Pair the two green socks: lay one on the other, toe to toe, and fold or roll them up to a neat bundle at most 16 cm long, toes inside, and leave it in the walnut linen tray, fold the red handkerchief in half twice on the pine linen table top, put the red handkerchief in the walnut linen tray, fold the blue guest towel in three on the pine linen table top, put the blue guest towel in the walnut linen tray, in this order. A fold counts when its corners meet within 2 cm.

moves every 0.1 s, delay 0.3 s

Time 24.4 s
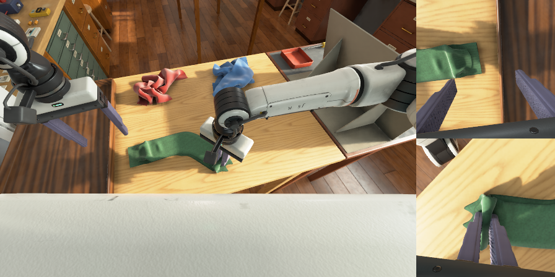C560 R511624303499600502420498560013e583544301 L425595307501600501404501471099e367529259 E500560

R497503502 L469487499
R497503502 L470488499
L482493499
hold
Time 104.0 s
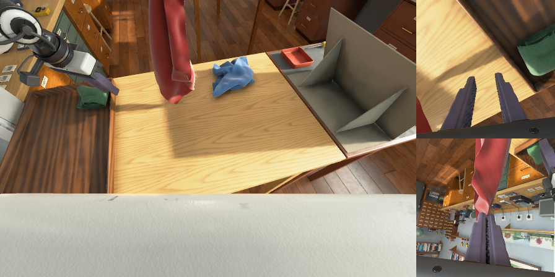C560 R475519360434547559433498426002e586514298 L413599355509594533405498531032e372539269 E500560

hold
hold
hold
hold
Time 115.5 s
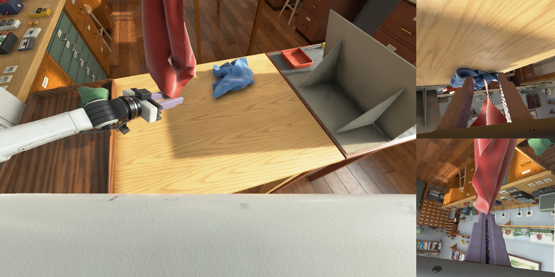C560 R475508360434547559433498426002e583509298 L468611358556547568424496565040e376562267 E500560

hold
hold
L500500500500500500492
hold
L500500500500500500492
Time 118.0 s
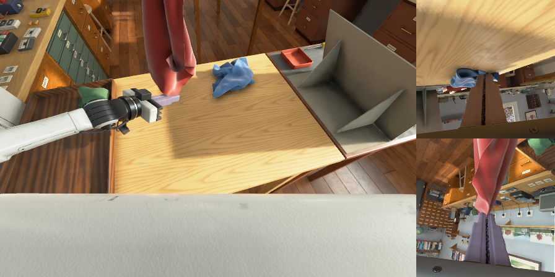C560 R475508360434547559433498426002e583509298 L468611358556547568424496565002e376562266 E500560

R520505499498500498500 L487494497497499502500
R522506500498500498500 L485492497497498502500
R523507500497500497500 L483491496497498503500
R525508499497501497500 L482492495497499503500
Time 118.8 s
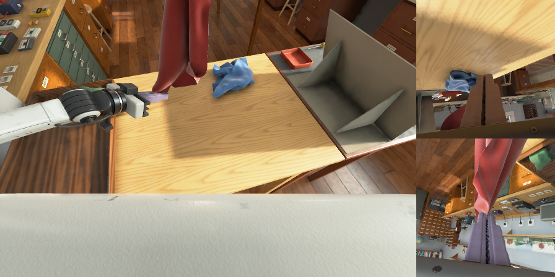C560 R489512360437553557432498427002e592511295 L457606356551554567422496562002e371553264 E500560

R524510500498501497500 L487489497497498502500
R523511499498500497500 L487487497497498502500
R523513499497500498500 L488486497497499502500
R523514499497500498500 L487486496497499502500
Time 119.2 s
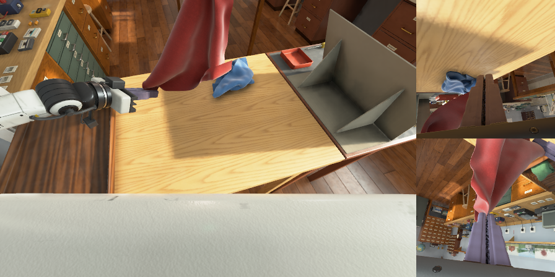C560 R501516360440557556431498428002e599514291 L450601354548559565421496561002e368546260 E500560

R523515499498500497500 L488485496497499502500
R524516499498501497500 L489483496497498502500
R524517500497501497500 L491483496497498502500
R522518500 L491483497497499503500
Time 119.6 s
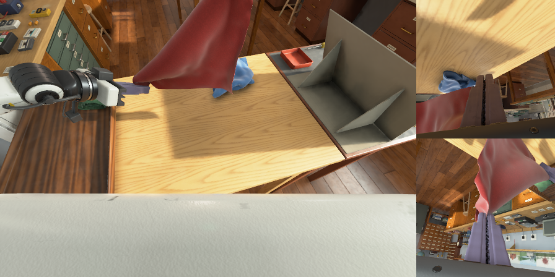C560 R510522359442561553431498428002e605517288 L445595352545563563420497559002e366542257 E500560

R519518499498500498500 L493482498496499502500
R517518498497501497500 L496482497496498502500
R516519498497501497500 L498481497497498502500
R515521497498500497500 L499479497497499502500
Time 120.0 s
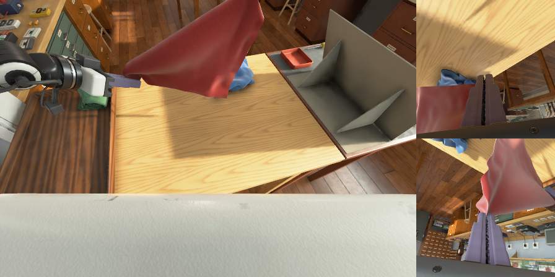C560 R520529359444565552430498428002e611521284 L441587351541568561419496558002e365538255 E500560

R515524497498500498500e510506490 L499477497497499502500
R514526497498501498500 L500475497497499502500e501491506
R512526497498501497500 L500474496497498502500
R512526498497500497500 L499474496497498502500
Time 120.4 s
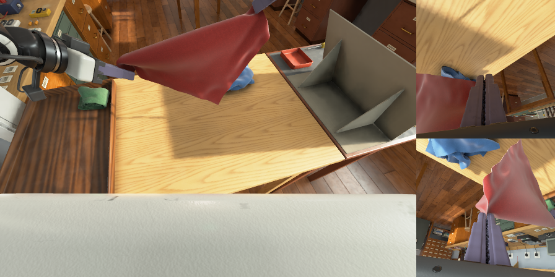C560 R527538358447569550430498429002e615524281 L440578349538572559417497556002e365536256 E500560

R511526498497500498500 L500477496496499502500
R510524499498501498500 L500480497496499502500
R509520498498501497500 L499485498497498502500
R507516499498500497500 L499490498498498501500
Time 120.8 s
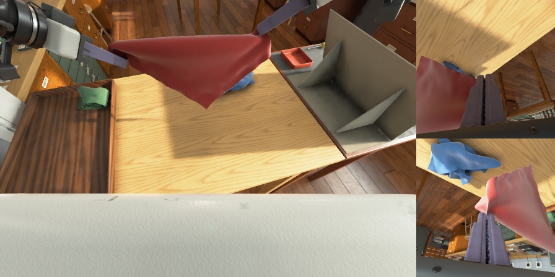C560 R532549357450572548429498430002e618527277 L440567348534575556416497555002e366532259 E500560

R504509499
R502503500499500499500 L500499500499500500500
hold
R500500500500500500500
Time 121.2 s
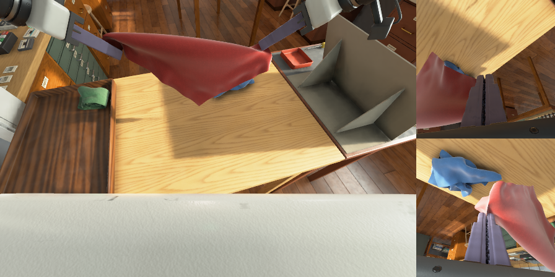C560 R535557357453575546429498430002e620529276 L440561347531578554415497553002e368530262 E500560

L499500500
R501499500
hold
hold
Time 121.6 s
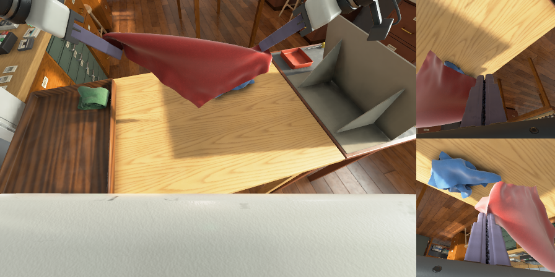C560 R535558357453575546428498430002e620530276 L440561347531579553415497553002e368529263 E500560

hold
hold
hold
hold
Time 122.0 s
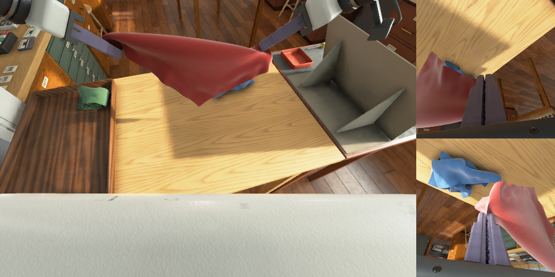C560 R535558357453575546428498430002e620530275 L440561347531579553415497553002e368529263 E500560

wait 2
R501505501498502498500 L499504500499499501500
R501510502497504497500 L499509500497499502500
R500514503496505496500 L500513500497500502500
R499516503496504496500 L500515501497500501500
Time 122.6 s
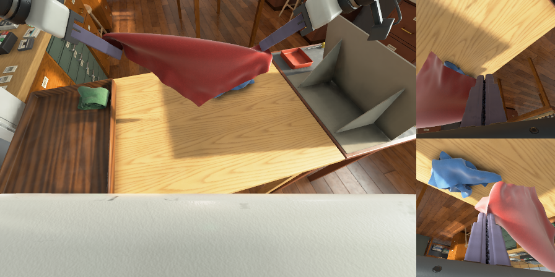C560 R535558357453576546428498430002e620530276 L440561347531579553415497553002e368529263 E500560

R499517503496504497500 L500516501497499501500
R500518503496505497500 L500517501497499502500
R501518502496505496500 L500519500497499502500
R500518502496505496500 L500519499497499501500e502501503
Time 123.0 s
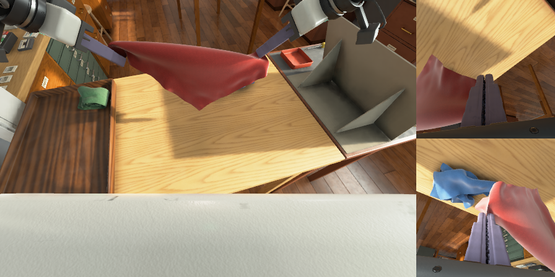C560 R535564358460580544424497435002e617530279 L440567347528582549415497553002e369530265 E500560

R500517501496504497500 L500517500497500501500
R501516500497504497500 L501515499497500502500
R502514497497504497500 L501514496496500502500
R501513493496502497500 L500513492496499502500
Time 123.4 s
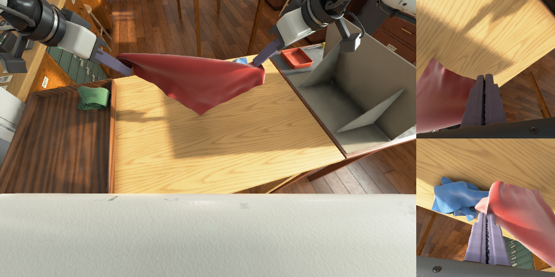C560 R535572360467585541419497441002e614530282 L440575347525585546414498552002e370531267 E500560

R502512487496501497500 L501512487496500502500
R503511483496502497500 L503511483496500502500
R504511479496502497500 L503510479496500502500
R503512477496502497500 L503511477496500502500
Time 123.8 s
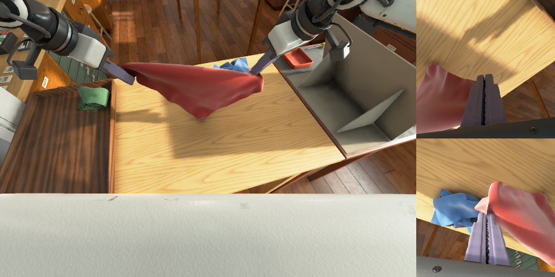C560 R535578358473588538417498445002e612531284 L440581345522588541414498552002e371532268 E500560

R503513477496502497500 L503513477495500502500
R504514478496502498500 L503514478495500502500
R504516480495501498500 L503515480495500502500
R504518481495501497500 L504517481495501503500
